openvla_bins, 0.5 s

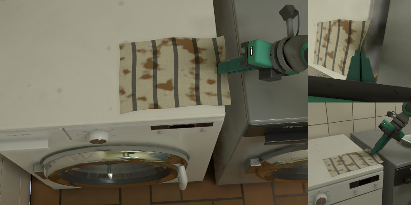R 165 -79 1054, -54 8 84, 84 15 52, 2. Camera 991, -4 -35 -94

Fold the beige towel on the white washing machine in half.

118 124 115 131 170 113 0
